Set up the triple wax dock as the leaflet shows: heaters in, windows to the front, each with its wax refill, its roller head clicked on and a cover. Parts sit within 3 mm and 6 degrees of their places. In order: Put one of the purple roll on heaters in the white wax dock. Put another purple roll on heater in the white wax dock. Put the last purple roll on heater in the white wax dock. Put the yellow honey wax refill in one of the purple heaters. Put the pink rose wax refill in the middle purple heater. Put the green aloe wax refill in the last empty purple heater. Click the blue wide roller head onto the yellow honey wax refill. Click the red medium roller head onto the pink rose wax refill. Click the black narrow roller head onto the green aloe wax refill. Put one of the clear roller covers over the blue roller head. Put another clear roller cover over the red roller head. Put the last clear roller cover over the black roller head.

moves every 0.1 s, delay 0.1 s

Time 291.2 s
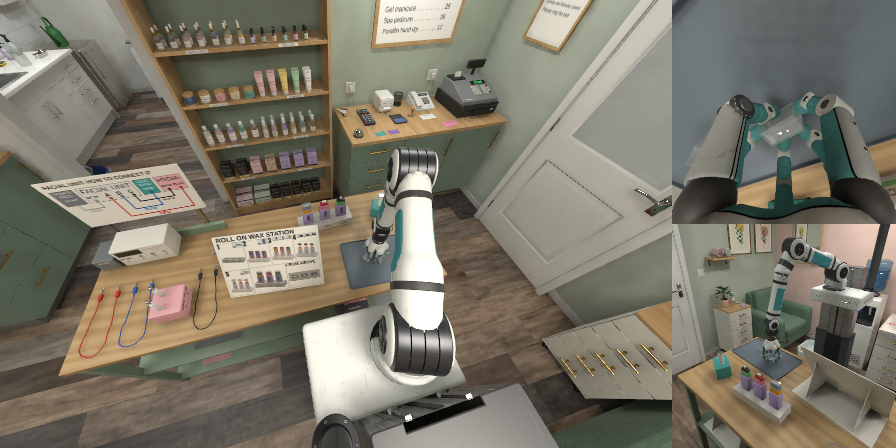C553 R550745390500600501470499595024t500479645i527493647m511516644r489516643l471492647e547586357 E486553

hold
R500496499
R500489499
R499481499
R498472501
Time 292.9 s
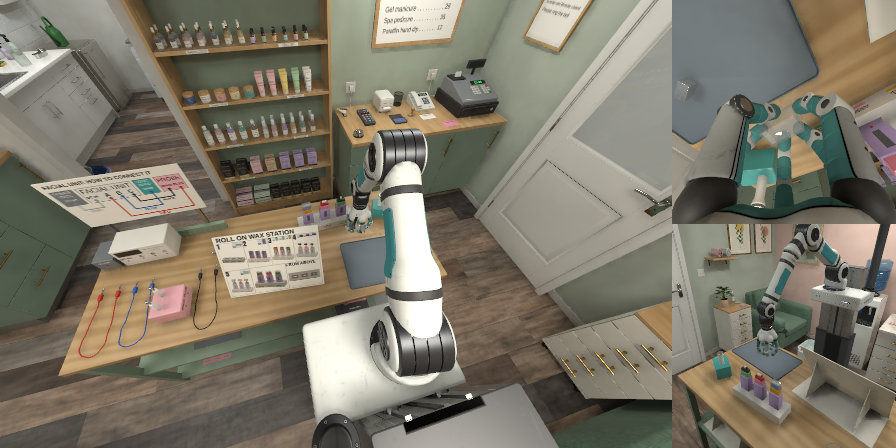C553 R527712410501600497471503596024t500479645i527493647m511516644r489516643l471492647e533570348 E486553

R473478523499500500500
R474478523499500500500l516502493
R475479523499500500500r501497499
R475481523
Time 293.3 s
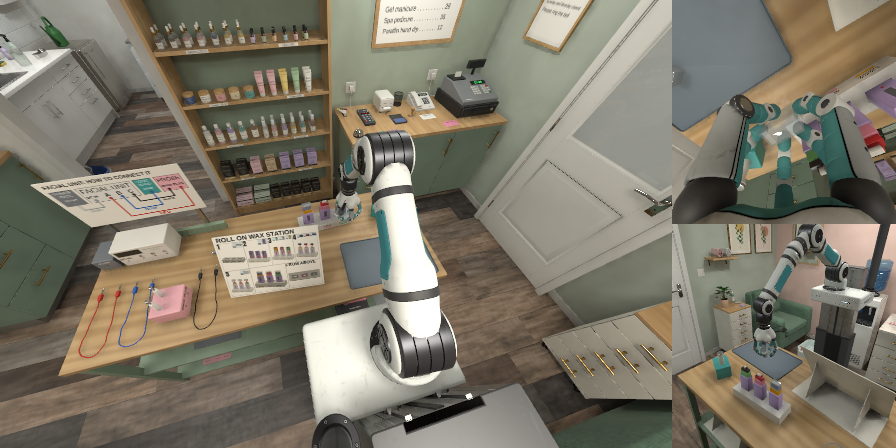C553 R515702421501600496472505596024t500480645i527493647m511516644r489516643l471492647e528572348 E486553

R474484524
R474488524499501500500
R473492524
R473497526
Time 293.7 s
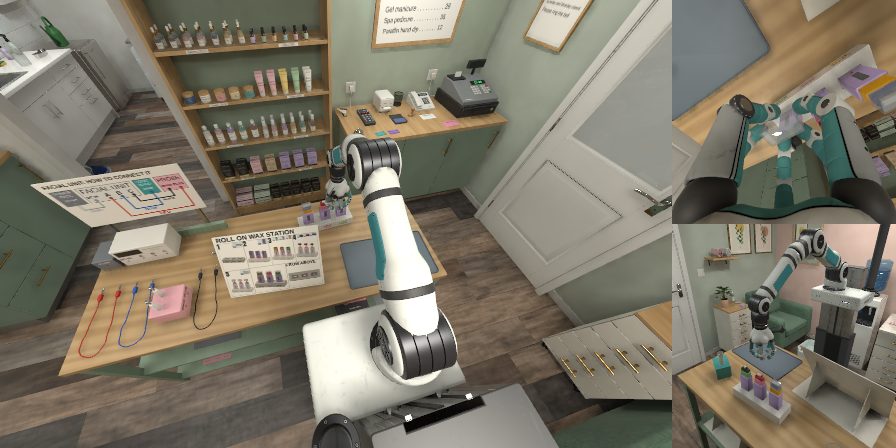C553 R503696431502600494472506596024t500480645i527493647m511516644r489516644l471492647e523578351 E486553

R474500525
R476503523
R481506517
R489509510
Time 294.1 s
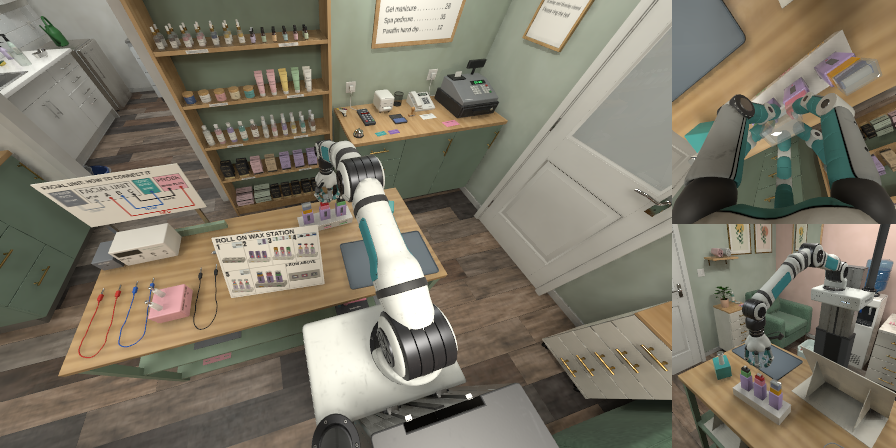C553 R492696442502600494473507596024t500480645i527493647m511516644r489516644l471492647e517593356 E486553

R496509504
R500507500i484503493
R501504499m499496499r500497499
R500504499
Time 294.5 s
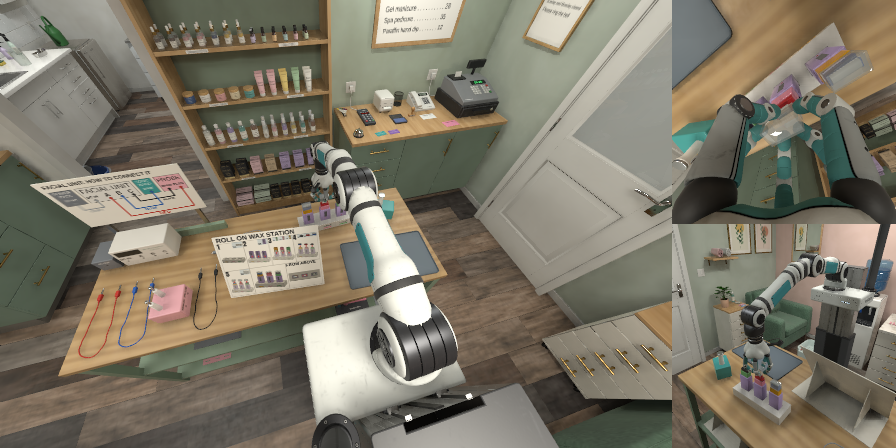C553 R488700445502600494472506596024t500480645i527493647m511516644r489516644l471492647e516602357 E486553

R500504499
R501503499
R502502499l517503493
R502503498
